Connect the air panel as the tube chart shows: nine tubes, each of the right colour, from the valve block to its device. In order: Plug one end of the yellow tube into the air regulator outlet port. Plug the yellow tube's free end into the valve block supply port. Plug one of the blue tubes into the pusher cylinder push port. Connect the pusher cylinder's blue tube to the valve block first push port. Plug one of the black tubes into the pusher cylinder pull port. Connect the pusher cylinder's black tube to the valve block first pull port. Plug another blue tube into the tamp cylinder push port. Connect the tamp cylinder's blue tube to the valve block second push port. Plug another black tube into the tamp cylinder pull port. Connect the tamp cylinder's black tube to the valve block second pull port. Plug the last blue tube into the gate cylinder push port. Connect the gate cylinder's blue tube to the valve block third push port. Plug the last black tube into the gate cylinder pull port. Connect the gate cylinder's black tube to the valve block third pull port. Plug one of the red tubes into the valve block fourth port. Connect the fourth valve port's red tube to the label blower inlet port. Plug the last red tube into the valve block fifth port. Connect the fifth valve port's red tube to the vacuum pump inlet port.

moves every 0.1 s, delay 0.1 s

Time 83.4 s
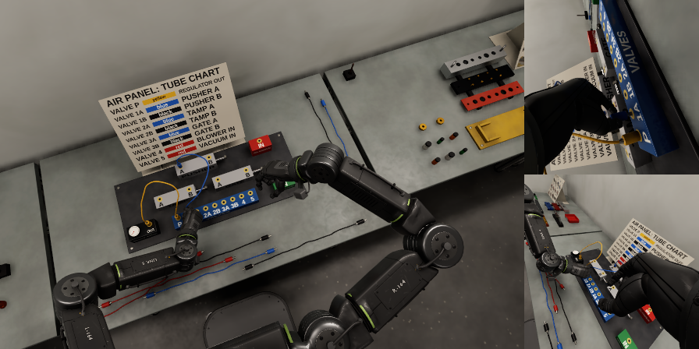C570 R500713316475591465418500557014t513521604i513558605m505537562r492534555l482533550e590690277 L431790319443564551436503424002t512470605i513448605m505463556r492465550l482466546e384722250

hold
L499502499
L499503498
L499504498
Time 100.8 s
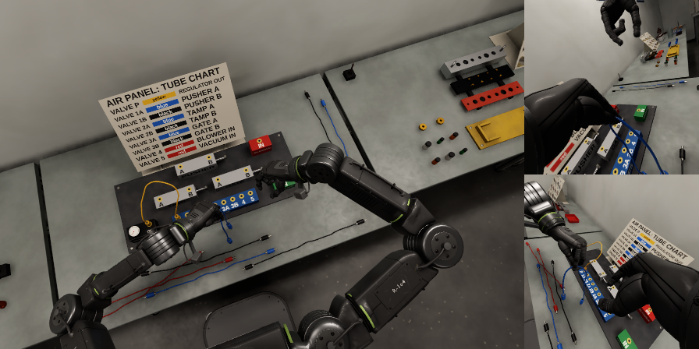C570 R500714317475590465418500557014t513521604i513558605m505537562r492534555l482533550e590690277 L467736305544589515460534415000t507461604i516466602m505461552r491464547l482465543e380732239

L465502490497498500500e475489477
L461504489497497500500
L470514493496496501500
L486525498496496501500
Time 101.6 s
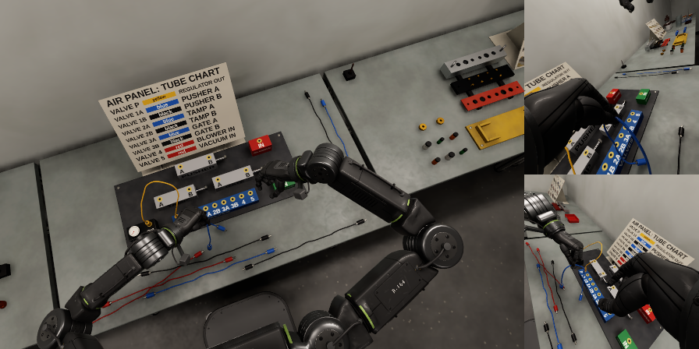C570 R500714317476591465418500557014t513521604i513558605m505537562r492534555l482533550e590690277 L460750304542590509467525409000t507461604i516466602m505461552r491464547l482465543e377735233

L531531510495495500500
L532530510495495500500
L532530510495495500500
L532530511495495501500
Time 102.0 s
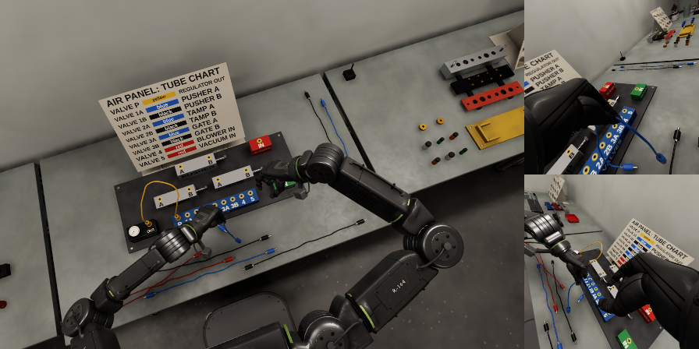C570 R500713316476591465418500557014t513521604i513558605m505537562r492534555l482533550e590690277 L470760308541591506472519406000t507461604i516466602m505461552r491464547l482465543e387742238

L532530511495494500500
L532530511495494500500
L532530510496494500500
L531530510496495500500
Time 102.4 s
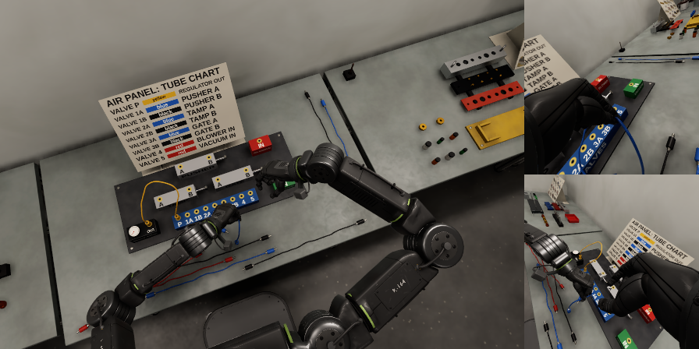C570 R500714317476591465418500557014t513521604i513558605m505537562r492534555l482533550e590690277 L481771312541591503478513403000t507461604i516466602m505461552r491464547l482465543e399747242

L531531511496495500500
L531530511496495500500e536506511
L532530511496495500500
L531530511496495500500
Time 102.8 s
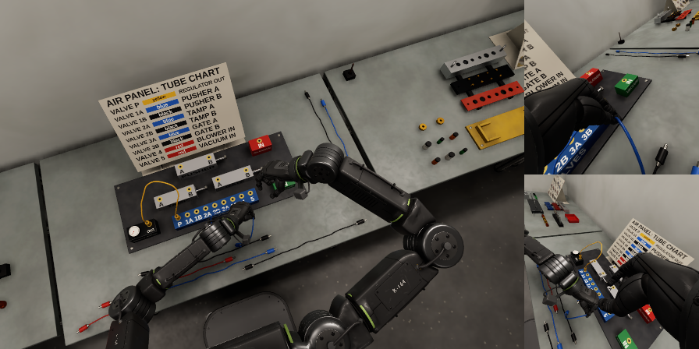C570 R500714317476591465418500557014t513521604i513558605m505537562r492534555l482533550e590690277 L492781316541591500483508402000t507461604i516466602m505461552r491464547l482465543e411750245

L531530511496495499500e539501510
L532530510496495499500e536494514
L532530510496496499500e534487518
L530529511497496500500e535483520
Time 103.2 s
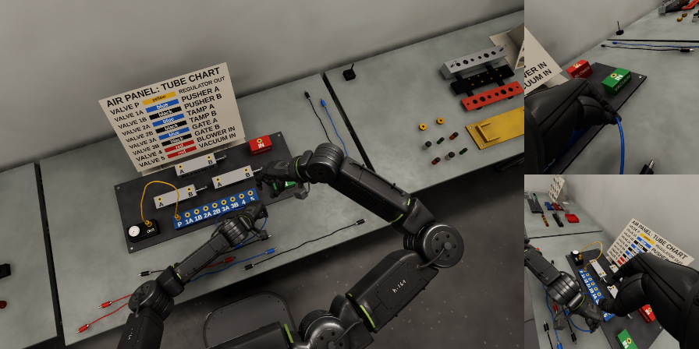C570 R500713316476591465418500557014t513521604i513558605m505537562r492534555l482533550e590690277 L501791319542591497487503401000t507461604i516466602m505461552r491464547l482465543e421750247

L527528510498497500500e535483518
L524525509499498500500e535484514
L519520507e531487510
L514515505e526490507
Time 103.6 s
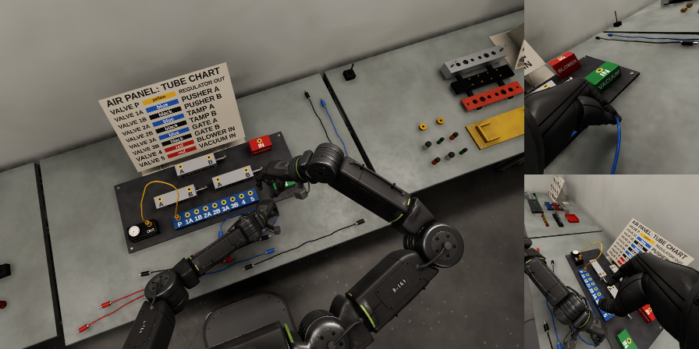C570 R500714317476591465418500557014t513521604i513558605m505537562r492534555l482533550e590690277 L512801323542591495490500400000t507461604i516466602m505461552r491464547l482465543e435744253

L508508503
hold
hold
hold
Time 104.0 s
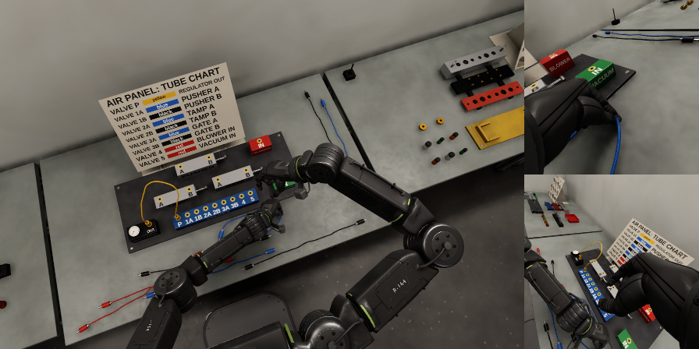C570 R500714317475591465418500557014t513521604i513558605m505537562r492534555l482533550e590690277 L514804324542591496490500400000t507461604i516466602m505461552r491464547l482465543e438742254

hold
Lt507479492
Lt507489496i501503498m500502503r500501501l500500501
Lt505507500i498486503m500504505r500501502l501502504
Lt506516500i497476503m500502509r500502507
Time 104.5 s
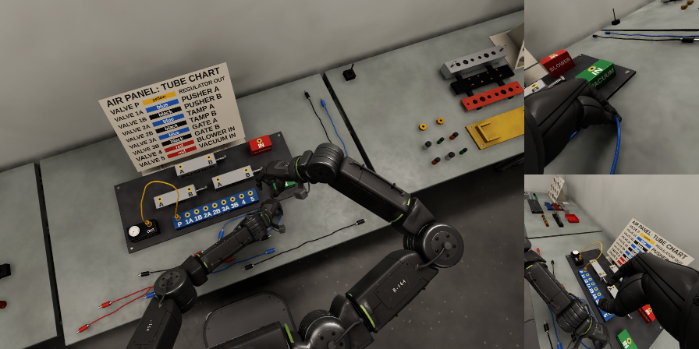C570 R500714317475591465418500557014t513521604i513558605m505537562r492534555l482533550e590690277 L514804324542591496490500400000t508461604i516466602m505462553r491464548l481465543e439742254

Lt505523500i496471503m500501505l500501503
Lt506526500i496472501m500500505l500500501
Lt501513500i498489500m500500502r500501502l500500501
Lt500504500i500498500m500500503r500500502l500500501
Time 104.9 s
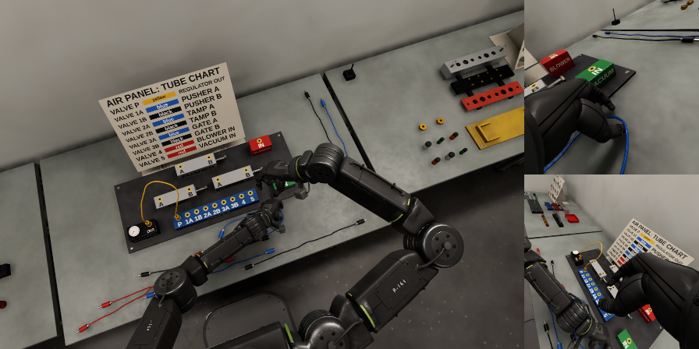C570 R500714317475591465418500557014t513521604i513558605m505537562r492534555l482533550e590690277 L514804324542591496490500400020t513483604i512437605m505464560r492466554l482466547e439742254

L499498498t499497501l501501503
L496490499t500494500i501501500
L493481499t500490499i501505500m500500499r500500499l501501501
L489469500t500499500i500500501m500499500r500501500l500500501
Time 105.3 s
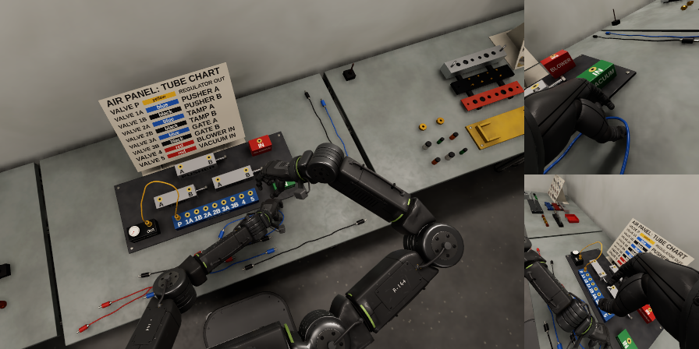C570 R500714317475590465418500557014t513521604i513558605m505537562r492534555l482533550e590690277 L513801324542591496490500400017t513480604i513437605m505464562r492466556l482467550e437742255

L486462500t500495499i500505500m500500499r500500499l500500499
L487456499t500504500i499500500m500500501r500500501l500500501e474487510
L489455499t500503500e476481513
L492458499e480476515
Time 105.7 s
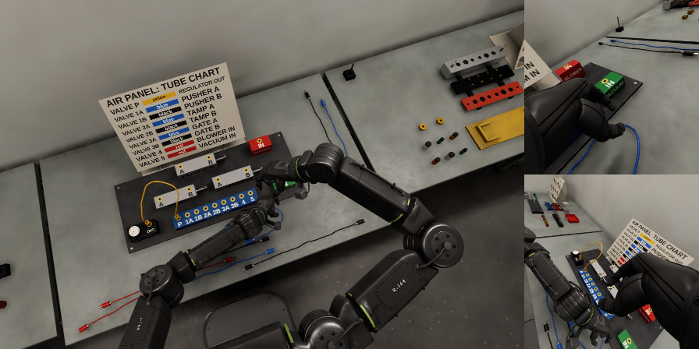C570 R500713317475590465418500557014t513521604i513558605m505537562r492534555l482533550e590690277 L509788324542591496491500400015t513480604i513440605m505464562r492466556l482467550e428739258

L494464499e485478513
L496476499e491485509
Lr500500499
hold
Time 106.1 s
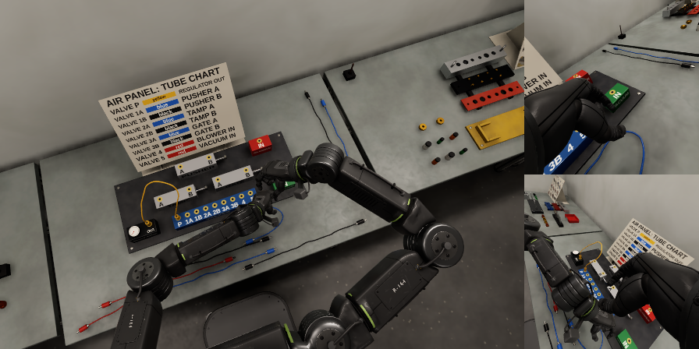C570 R500714317475590465418500557014t513521604i513558605m505537562r492534555l482533550e590690277 L508779324542591496491500400017t513481604i512439605m505464563r492466556l482467550e424734261

hold
hold
L489488498i500501500
L478476496t500495499i501506499m500500499r500500499l500500499
L463466492t500499500i500502500m500499500r500500501
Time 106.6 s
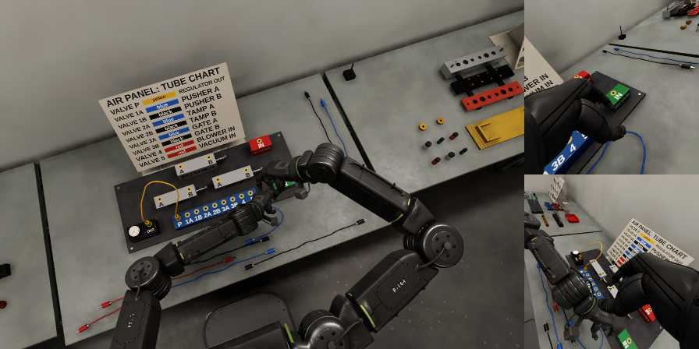C570 R500714317475590465418500557014t513521604i513558605m505537562r492534555l482533550e590690277 L505776324542591496490500400016t513481604i513440605m505464562r492466555l482467550e420732261

L453462486500501500500t500497500i500503500r500499500e450485496
L446463480500502500500t501493499i501507499m500500498r500500499l500500499e443483491
R498501498 L442464476t500500501i500501500m500501500r500500499l500500501
R493511497 L441465474499503500500t500494499i501506499m500500499l501500500
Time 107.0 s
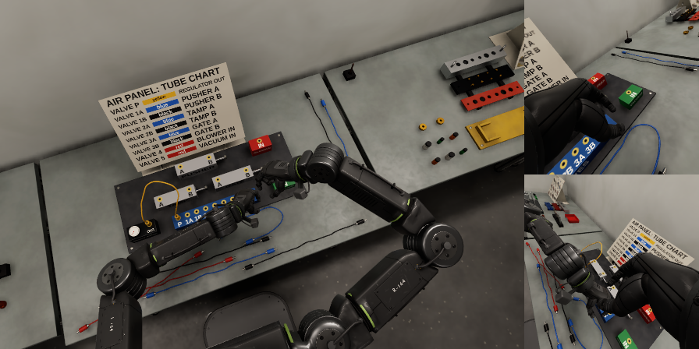C570 R500714317475590465418500557014t513521604i513558605m505537562r492534555l482533550e590690277 L491765320542591496490501401009t513476604i513445605m505463561r492466555l482467549e407729260

R487523497 L441466473499503500500t499504501i499496501m500500501r500500501l500500501
R479537496500499499500e491505511 L441466472499504500500
R473546496501497499500e486504516 L440467472499504500500
R470552496502495499500e483507520 L440467472499504500500
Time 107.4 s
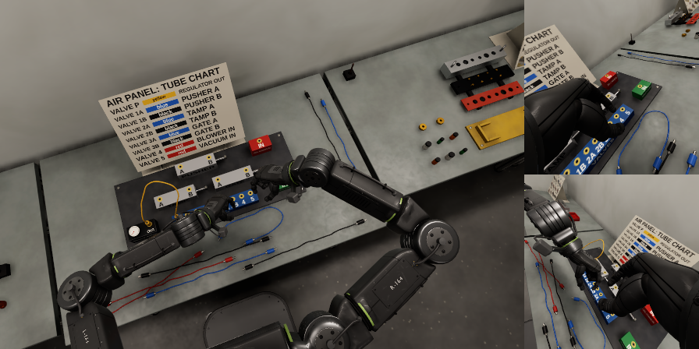C570 R494724316476591465417500556014t513521604i513558605m505537562r492534555l482533550e588691280 L469753311542591495486501401013t512479604i513443605m505463562r492466555l482467550e383722250

R468554495503492499500 L440467473499504500500
R468555495503491499500 L440467473499504500500e454472457
R468556495504490499500 L440467473500504500500e458471454
R468556495504490499500 L440467472500504500500
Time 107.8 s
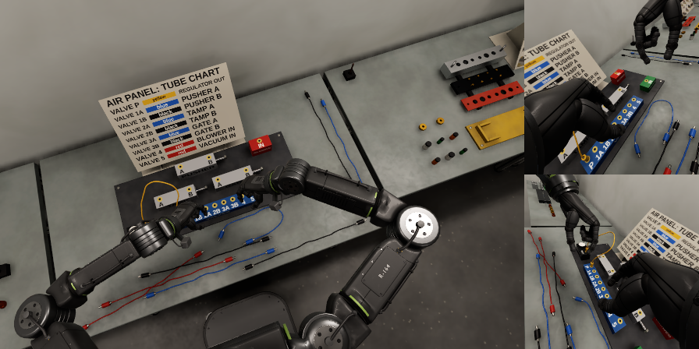C570 R485740315480592465413500549014t513521604i513558605m505537562r492534555l482533550e582694286 L452743304541591493483500401014t512479605i513442605m505463562r492466555l482467550e371715240

R467556495504490499500 L440466472
R467556495504489498500 L440466472499503500500
R467557495504489499500e460524522 L441466472499504500500
R468557495504489499500 L441467473499504500500
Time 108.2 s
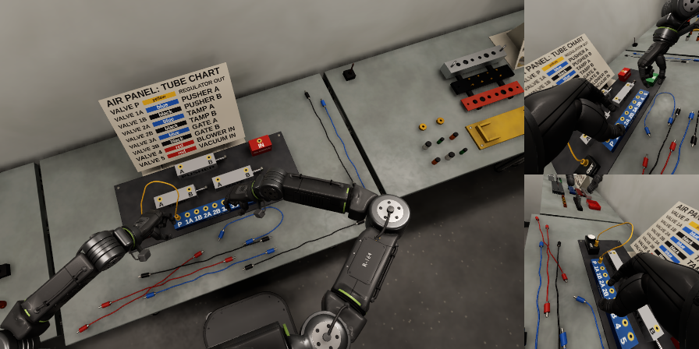C570 R473761314487593466407500536014t513521604i513558605m505537562r492534555l482533550e569703296 L429731294541591492479501402014t512479605i513442605m505463562r492466555l482467550e357705218

R470556495504490499500 L441467473499504500500
R473553494504492499500 L442467473499503500500
R477549494503493500500 L443467474499503500500
R483543493503495500500 L448470475
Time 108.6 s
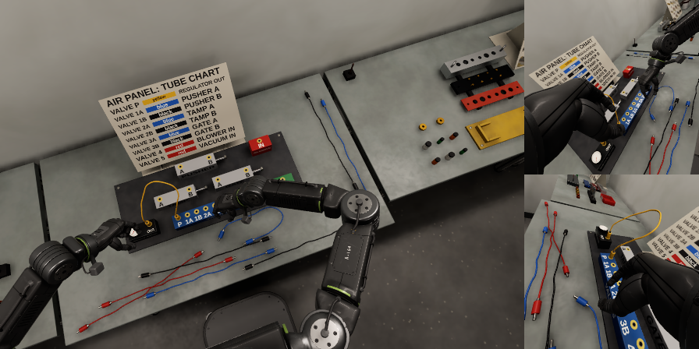C570 R465778313492594468404501527014t513521604i513558605m505537562r492534555l482533550e559710299 L412722286541591490476500403014t512479605i513442605m505463562r492466555l482467550e354700206

R488537493502496500500 L454474478500502500500
R494524494e487511501 L470482485
L485490492
hold
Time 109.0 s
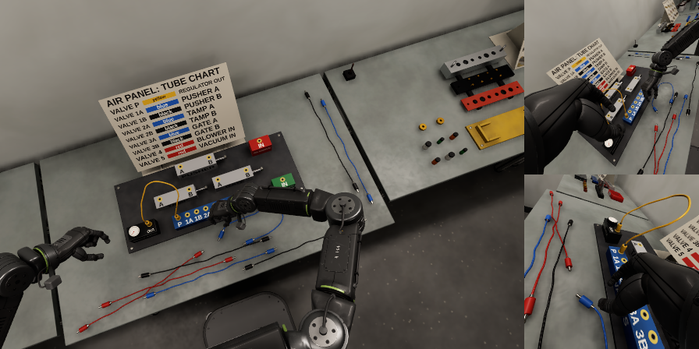C570 R460789311493595469403500522014t513521604i513558605m505537562r492534555l482533550e552718300 L398714280541591490474501403014t512479605i513442605m505463562r492466555l482467550e353697194

R502501500
hold
L501499499
hold
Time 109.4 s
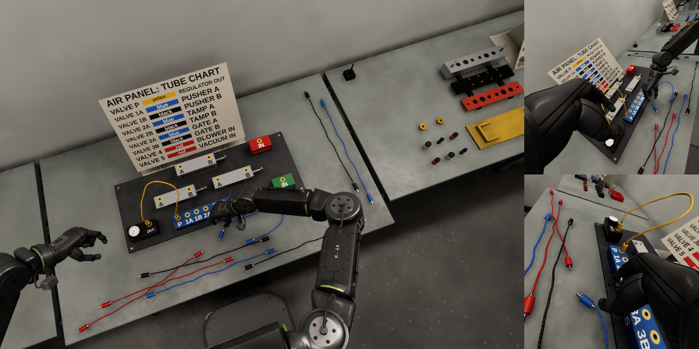C570 R461790311493595470403500522014t513521604i513558605m505537562r492534555l482533550e551717300 L397713280541591489474500403014t512479605i513442605m505463562r492466555l482467550e353697194

hold
R502499500
L502500499
hold
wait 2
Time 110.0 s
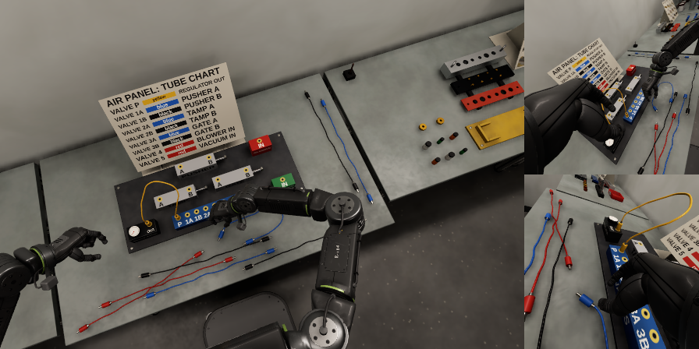C570 R461790311493595470403500523014t513521604i513558605m505537562r492534555l482533550e551717300 L397713280541591489474500403014t512479605i513442605m505463562r492466555l482467550e353697194

R501506495494505504500t500502500i500498500 L501499499
R502513491488510509500t500504499i500496499
R503518489484514513500t500501500i500498500
R503519490483515515500t500504499i500496499
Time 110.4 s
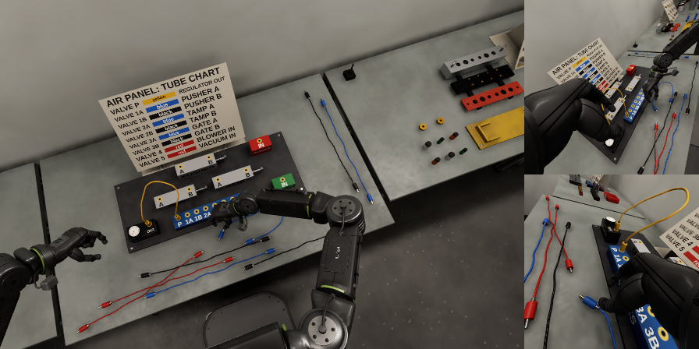C570 R461793309483591461405496531010t513523604i513555605m505537562r492534555l482533550e554723297 L397713280541591489474500403014t512479605i513442605m505463562r492466555l482467550e353697194

R503520492484515515500t500499501i500501501
R503522493484514515500t500504499i500496499m500500499
R503524495488511513500t500498501i500502501m500499500
R503525497491508510500m500500501
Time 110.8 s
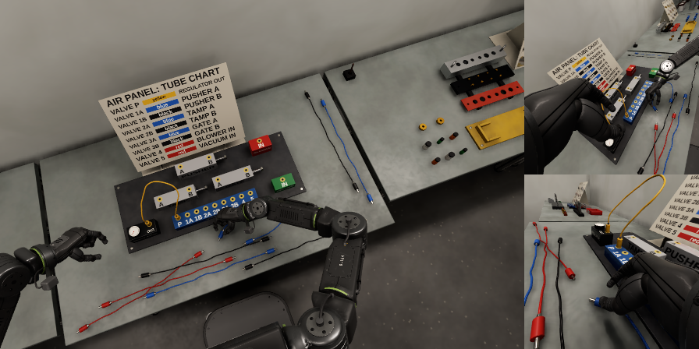C570 R461799306462578450413487547007t513525604i513554605m505537562r492534555l482533550e557736288 L397713280541591489474500403014t512479605i513442605m505463562r492466555l482467550e353697194

R502522498496505506500m500500501
R501517498t500502500i500497500
R501510499500501501500t500506500i500494500
Rt499505500i500494500
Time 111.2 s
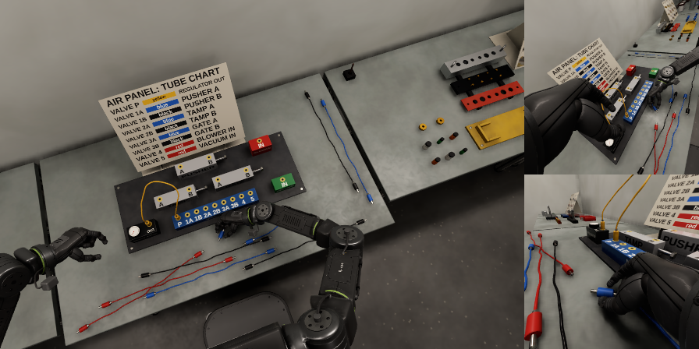C570 R461805306456574449415484551007t516525604i513553606m505536563r492534555l482533550e556743284 L397713280541591489474500403014t512479605i513442605m505463562r492466555l482467550e353697194

Rt497504500i500494500
Rt496501499i500495498
Rt497507497i502490496m500500498r500500499l500500499
Rt497513495i503485494m500500497r500500497l500500498
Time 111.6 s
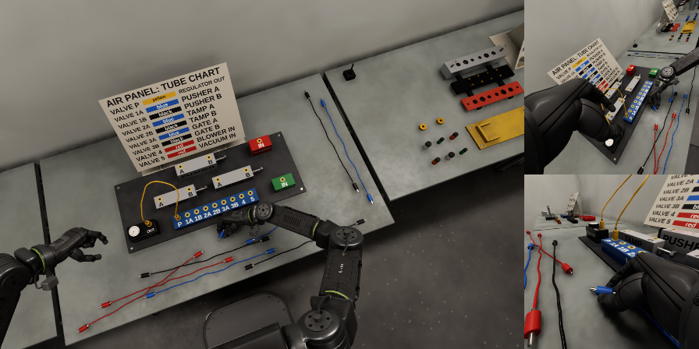C570 R461805306455573449415484551004t517527604i513551606m505536563r492534555l482533550e556743284 L397713280541591489474500403014t512479605i513442605m505463562r492466555l482467550e353697194

Rt497515495
Rt497514495m500500497l500500498
Rt497513496m500500497r500500498l500500498
R500502499r500500498
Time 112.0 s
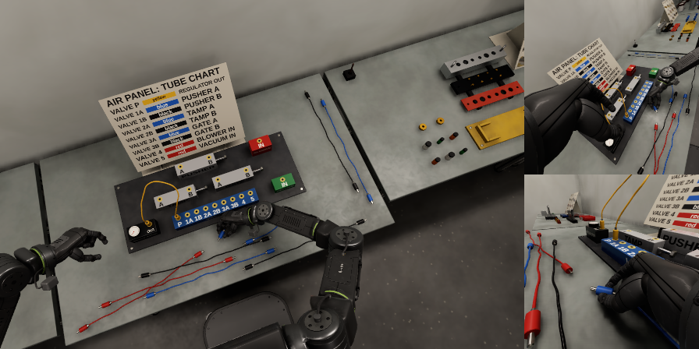C570 R461806306456574449415484551003t517528604i514550605m505537558r492534552l482533547e556743283 L397713280541591489474500403014t512479605i513442605m505463562r492466555l482467550e353697194

Rm500500497r500500498l500500498
hold
Rm500500497r500500498l500501498
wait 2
R499487500502499499500m500501498r500501498l500501498
R497471503504498497500e507475517
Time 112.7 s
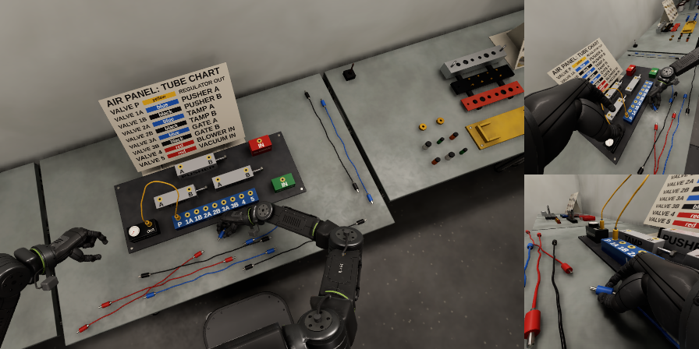C570 R461806306455574449416484551003t517528604i514550605m505537554r492534549l482534544e556743284 L397713280541591489474500403014t512479605i513442605m505463562r492466555l482467550e353697194

R491454511511495493500e503455532
R487446520518493488500t500514495r500501499
R483447527524491486500
R482452531526490485500
